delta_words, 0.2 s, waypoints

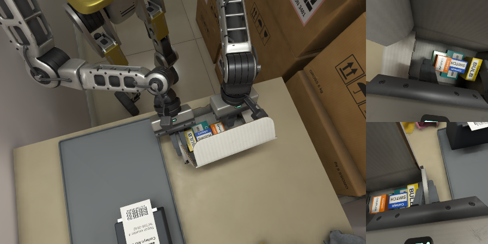R 1 597 87, 26 64 -72, -94 0 -34, 10. L 142 587 167, 11 95 -28, -94 0 -34, 0. Base. Camera 642, 1 96 27, 100 -1 0

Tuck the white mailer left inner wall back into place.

R right 0 tipaway 0 close 1 L up 37 away 10 tipnear 3 tipright 1 open 1 B500500500
